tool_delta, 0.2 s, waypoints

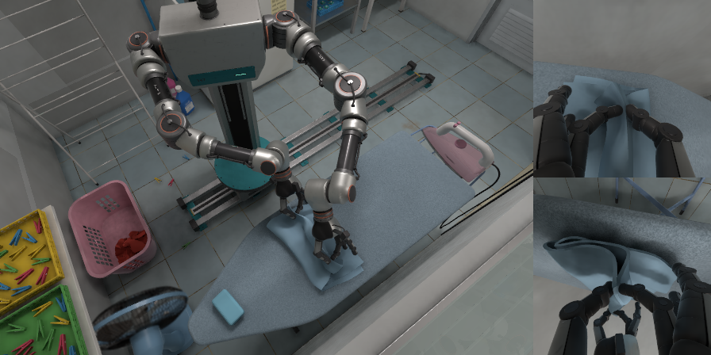R 42 980 385, 28 77 -57, 72 22 65, 1, tips 0 -17 145, 23 77 145, 0 2 140, -23 77 146. L 143 961 219, 16 72 -67, -86 -23 -45, 1, tips 0 12 143, 23 -78 145, 0 -6 142, -23 -77 145. Base. Camera 1913, -6 88 47, 100 7 0

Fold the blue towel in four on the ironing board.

R488491495500500500499t500518492i500500500m500488495r500499500 L499503503500500500499t500474485i500500499m500532479 B500500500
